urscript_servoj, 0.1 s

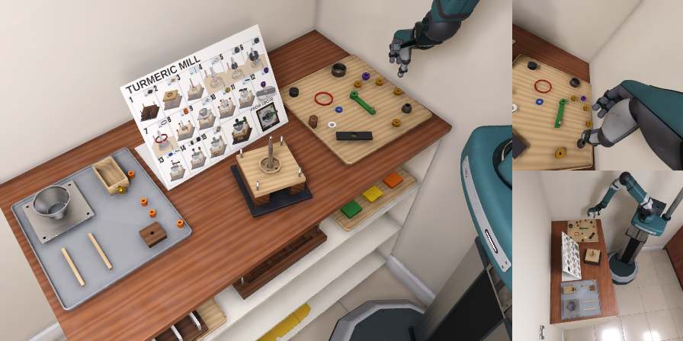R joints 85 48 113 -19 0, 119 -537 211, 0 0 -100, 8 -100 0, 39, tips 15 19 125, 21 77 126, 4 69 124. Torso joints 980. Base. Camera 516 454 1029, -1 -62 -78, -100 3 -1
servoj([1.4887, 0.8383, 1.9778, -0.3236, 0.0000])
rq_move(152)
set_thumb([0.015, 0.019, 0.125])
set_index([0.021, 0.077, 0.126])
set_middle([0.004, 0.069, 0.124])
set_torso([0.980])
set_base([0.000, 0.000, 0.0000])

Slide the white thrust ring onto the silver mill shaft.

rq_move(99)
set_thumb([0.015, -0.006, 0.125])
set_index([0.016, 0.102, 0.125])
set_middle([0.006, 0.042, 0.085])
set_base([0.000, 0.000, -0.0005])
